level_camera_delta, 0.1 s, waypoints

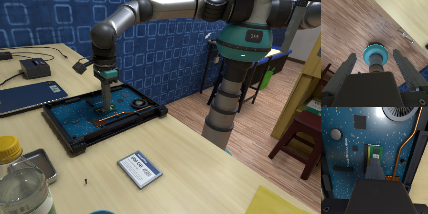R -146 363 571, 0 100 0, 67 0 -74, 0. L 353 95 472, 0 100 0, -100 0 5, 80. Camera 398, 5 52 85, 100 -10 0

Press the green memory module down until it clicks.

R500505500500500500500 L500500500
